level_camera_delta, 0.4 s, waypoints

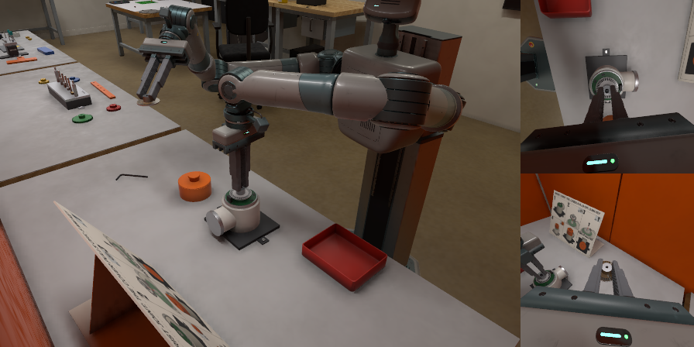R -289 337 937, -25 56 -79, -95 0 30, 22. L -50 532 816, -1 100 0, -68 -1 -73, 16. Base. Camera 665, 0 52 85, 100 0 0

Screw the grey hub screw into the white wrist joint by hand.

R500500499500501500478 L500499500500533500484 B500500500
